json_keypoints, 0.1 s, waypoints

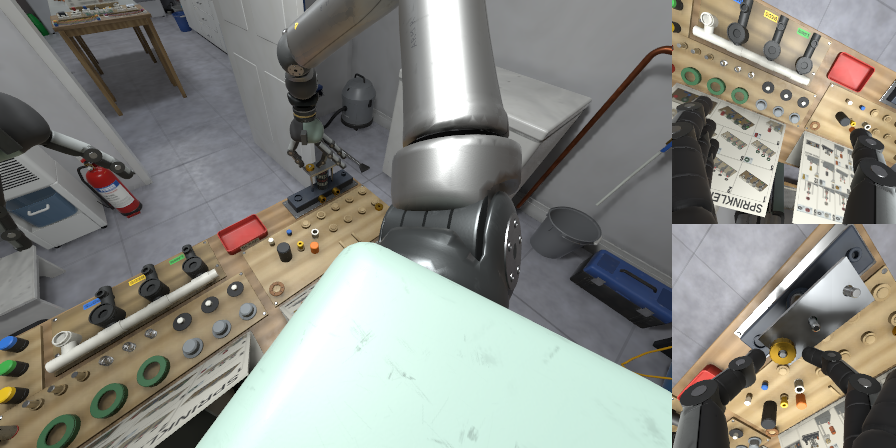R 491 -536 148, 0 0 -100, -86 -51 0, 35, tips 0 -27 145, 23 102 129, 0 25 146, -23 102 130. L 556 -68 363, 0 0 -100, 0 -100 0, 126, tips 0 76 145, 23 -74 147, 0 -74 147, -23 -74 147. Camera 96 -67 623, 33 -52 -79, -84 -54 0
{"right": {"points": [491.9, -536.0, 268.2, 515.0, -521.7, 148.2, 467.8, -549.6, 148.3], "thumb": [0.0, -27.2, 144.9], "index": [23.0, 102.2, 129.2], "middle": [0.0, 25.3, 146.2], "ring": [-23.0, 102.1, 129.7]}, "left": {"points": [556.6, -68.2, 483.3, 556.2, -140.9, 363.1, 556.3, 5.2, 363.5], "thumb": [0.0, 75.8, 144.9], "index": [23.0, -74.1, 146.5], "middle": [0.0, -74.1, 146.5], "ring": [-23.0, -74.1, 146.5]}}

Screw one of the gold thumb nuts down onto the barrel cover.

{"right": {"points": [491.9, -536.2, 264.0, 512.6, -516.6, 144.2, 471.5, -553.7, 143.8], "thumb": [0.0, -27.0, 145.1], "index": [23.0, 101.8, 129.5], "middle": [0.0, 25.4, 146.1], "ring": [-23.0, 102.0, 130.2]}, "left": {"points": [556.2, -67.4, 482.5, 556.0, -140.3, 362.4, 556.0, 5.8, 362.6]}}
